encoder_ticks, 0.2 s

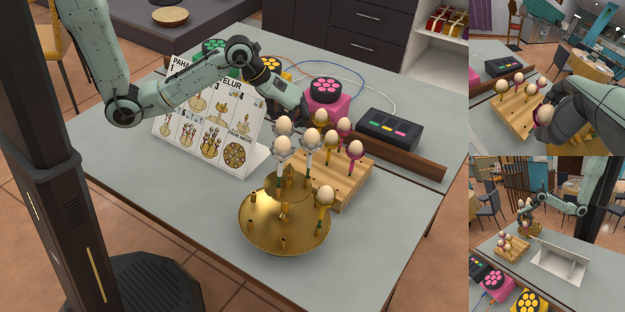R joints 37 2 119 -8 -83 29, 482 -307 270, 17 8 -98, 43 -90 1, 51, tips 19 20 148, 31 91 150, 8 90 149, -13 51 68. Torso joints 837. Base. Camera -371 -978 1060, 52 54 -66, 72 -69 0
2471,2076,3400,1952,1099,2378,51,19,20,148,31,91,150,8,90,149,-13,51,68,837,0,0,2048

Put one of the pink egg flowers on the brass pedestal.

2487,2041,3458,1973,1079,2347,36,20,35,147,30,83,149,8,82,148,-13,51,68,837,0,0,2048
